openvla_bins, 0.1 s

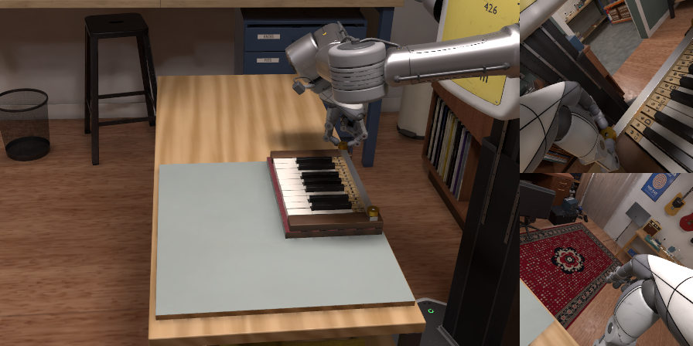R -104 -550 1354, -3 86 51, -93 16 -33, 104, tips 9 -10 133, 25 112 135, 7 113 135, -11 113 131. L 197 -67 1595, -3 86 51, -97 -15 20, 8, tips 17 -34 122, 18 -68 124, 7 -49 68, -11 -47 60. Camera 810, 3 -86 -51

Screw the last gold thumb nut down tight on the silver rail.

128 128 128 128 128 128 255 128 128 128 128 128 128 128 128 128 128 128 128 128 128 128 129 107 115 21 128 128 128 128 128 128 128 128 128 128 128 128
